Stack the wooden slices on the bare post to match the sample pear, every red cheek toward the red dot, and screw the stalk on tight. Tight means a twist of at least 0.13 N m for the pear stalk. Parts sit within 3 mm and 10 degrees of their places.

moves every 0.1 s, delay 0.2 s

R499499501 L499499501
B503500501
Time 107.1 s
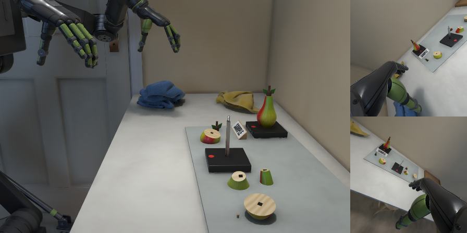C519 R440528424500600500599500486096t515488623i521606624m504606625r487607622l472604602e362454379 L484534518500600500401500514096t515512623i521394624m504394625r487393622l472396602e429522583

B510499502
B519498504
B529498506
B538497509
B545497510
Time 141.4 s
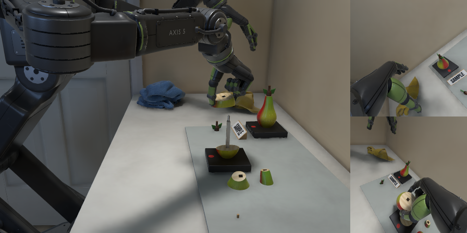C519 R528556443487596525587499549034t515514624i515580625m506545563r490542556l478542551e457511366 L548534521500600500400500504096t515512623i521394624m504394625r487393622l472396602e487522580

R501502492499504500500
hold
hold
hold
hold
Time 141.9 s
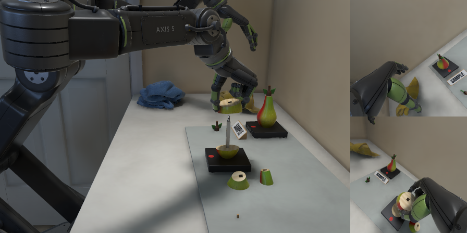C519 R530557432493597525595499530034t515514624i515580625m506545563r490542556l478542551e452510363 L548534521500600500400500504096t515512623i521394624m504394625r487393622l472396602e487522580

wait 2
R498500501500498500500
R498501501500497499500
R499503501
R499504501
R499505501
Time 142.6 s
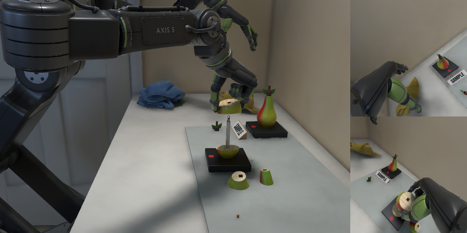C519 R530557433493597525595499532034t515514624i515580625m506545563r490542556l478542551e452510363 L548534521500600500400500504096t515512623i521394624m504394625r487393622l472396602e487522580

R499504500
R499504500
R498504500
R498502501
hold
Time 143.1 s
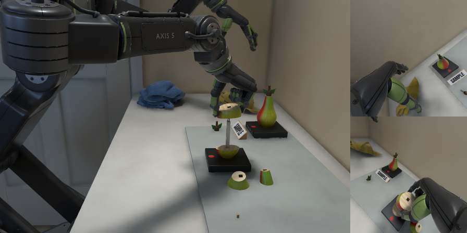C519 R530560433493597525594498533034t515514624i515580625m506545563r490542556l478542551e452511363 L548534521500600500400500504096t515512623i521394624m504394625r487393622l472396602e487522580

hold
R499500501
R500503501
R500505501
R499506500
R499510500
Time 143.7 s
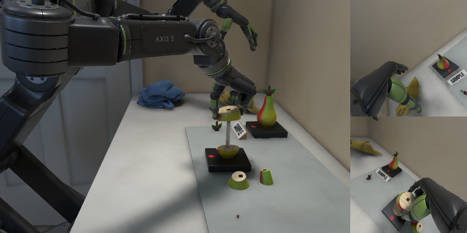C519 R530562433493597525594498533034t515514624i515580625m506545563r490542556l478542551e452511363 L548534521500600500400500504096t515512623i521394624m504394625r487393622l472396602e487522580

R499515501
R499518501
R499521501
R499521501
R498520501
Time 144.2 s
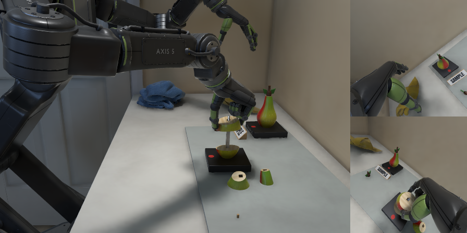C519 R530569433493597525594498533034t515514624i515580625m506545563r490542556l478542551e452514364 L548534521500600500400500504096t515512623i521394624m504394625r487393622l472396602e487522580

R499516501
R499512501
R499506501
R499502501
hold
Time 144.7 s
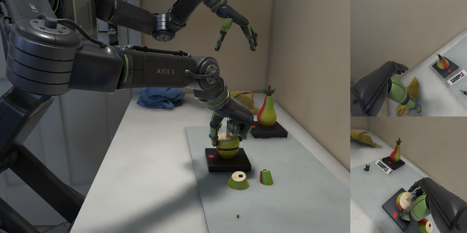C519 R530579433493597525594498533034t515514624i515580625m506545563r490542556l478542551e452518365 L548534521500600500400500504096t515512623i521394624m504394625r487393622l472396602e487522580

hold
Rt501514498i501486498r500501500
R499499501t500505500i500495500
Rt500499500i500501500r500499500
Rt500497500i500503500r500499500
Rt500495500i500505500
Rt500490500i500510500m500499505r500499504l500499503
Rt500492500i500508500m500498507
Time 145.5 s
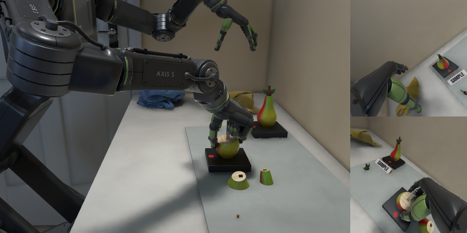C519 R530580433493597525594498533037t514511624i515582625m506545563r490542556l478542551e452518365 L548534521500600500400500504096t515512623i521394624m504394625r487393622l472396602e487522580

Ri500504500m500499507r500499507l501498506
R499497499m500500506l500499503
R499489495500503501500r500500504
R500482489500508501500t500501500l500500502
R501486481501516501500m500500501r500500502
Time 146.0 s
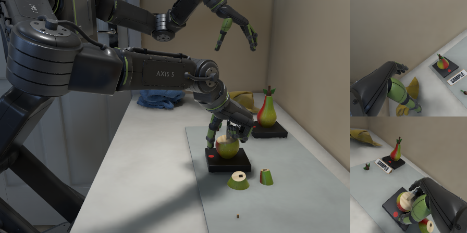C519 R530579432493597525595499533050t514502624i515591625m506543572r490540564l478540556e452518365 L548534521500600500400500504096t515512623i521394624m504394625r487393622l472396602e487522580

R501494476501523502500
R500499475502527503500l500500502
R500501477502528502500
R500502479502528502500
R500503479502528502500
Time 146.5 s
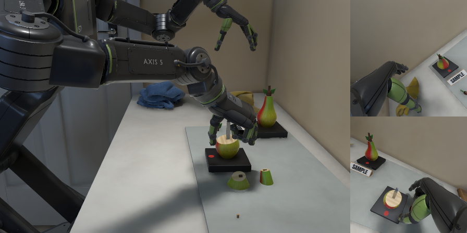C519 R531575421499596529600502495049t514503624i515591625m506543574r490540566l478539559e447516362 L548534521500600500400500504096t515512623i521394624m504394625r487393622l472396602e487522580

R500505478503528502500
R500507478503526501500
R500510481502520501500e500503501
R500510486501514500500e501502501
R500505493500507500500
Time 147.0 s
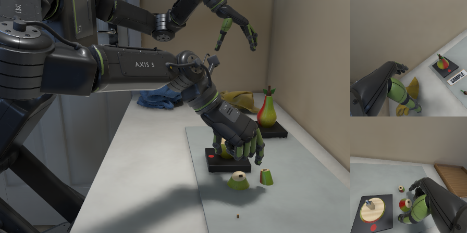C519 R532578409512594531585506448049t514503624i515591625m506543574r490540566l478539560e444518361 L548534521500600500400500504096t515512623i521394624m504394625r487393622l472396602e487522580

hold
R499499501
hold
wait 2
R499509501t500505500i500495500
R498518501
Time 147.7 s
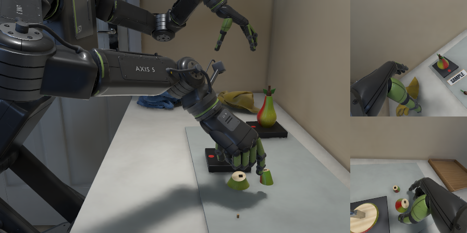C519 R532581406514594530580507441049t514503624i515591625m506543574r490540566l478539560e444519362 L548534521500600500400500504096t515512623i521394624m504394625r487393622l472396602e487522580

R498520501t500505500i500496500
R499516500t501500500i500499500
R499509501t501505500i501494500r500500499l501500499
R499503501t500503500i500497500r499500500l501500500
Rt500507500i500494500r500500499
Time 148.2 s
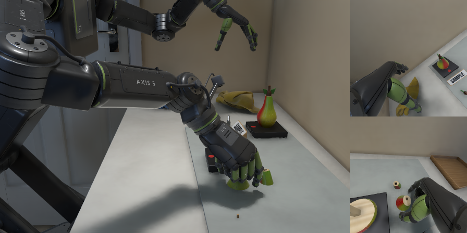C519 R532588406514594530580507441042t515508624i515586625m506543574r490540566l478539560e444522363 L548534521500600500400500504096t515512623i521394624m504394625r487393622l472396602e487522580

Rt499500500i500501500r500500501
Rt500499500i500501500
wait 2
Rt500505500i500495500
hold
Ri500495500
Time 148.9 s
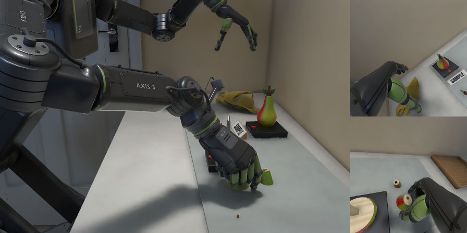C519 R532590406514594530580507441037t515511624i515583625m506543574r490540566l479539560e444523363 L548534521500600500400500504096t515512623i521394624m504394625r487393622l472396602e487522580

Rt500504500i500495500
Rt500504500i500495500
Rt500504500i500495500
Rt500504500i500495500
Rt500504500i500495500
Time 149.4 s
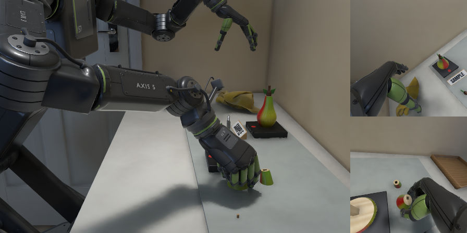C519 R532590406514594530580507441026t515518624i515574626m506543574r490540566l479539560e444523363 L548534521500600500400500504096t515512623i521394624m504394625r487393622l472396602e487522580

Rt500504500i500497500
Ri500495499r500500499
Rt500510498i501489497m500500498r500500497l500500498
Rt501517496i502482495m500500497
Rt501519495i502482495m500500497r500500497l500500497
Rt502519495i503481495m500500497r500500497
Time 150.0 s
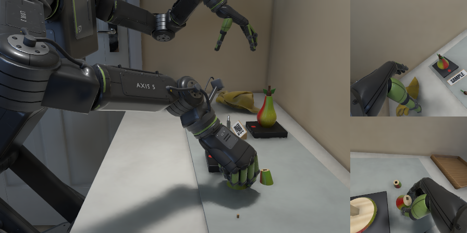C519 R532590406514594530580507441020t515521625i515569625m506543573r490540565l479540558e444523363 L548534521500600500400500504096t515512623i521394624m504394625r487393622l472396602e487522580

Rm500500497r500500497l501501498
R500496500m500500497r500500497l501501498
R500494501t501518496m500500497r500500497l500501498
hold
Rm500500497r500501497l500500498
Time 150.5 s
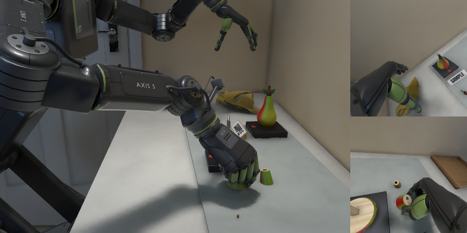C519 R532590406514594530580507441019t515523624i516569625m507543568r490540561l479540555e444523363 L548534521500600500400500504096t515512623i521394624m504394625r487393622l472396602e487522580

hold
Rt502519495m500501498l500501498
hold
Rm500501498r499501499l500501499
R499497500
R499488501500498500500
R500479503499494499500r500502499
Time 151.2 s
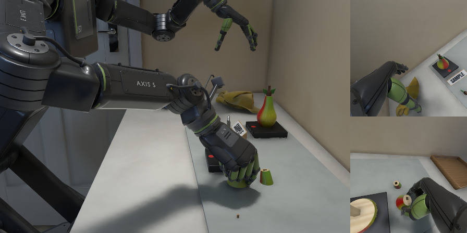C519 R532589406514594530580507441019t515522624i516569625m507544563r490541557l478542552e444522363 L548534521500600500400500504096t515512623i521394624m504394625r487393622l472396602e487522580

R500472506498484499500
R500470508497475499500
R500471509497471498500
R500474510498470498500
R499477510498470498500
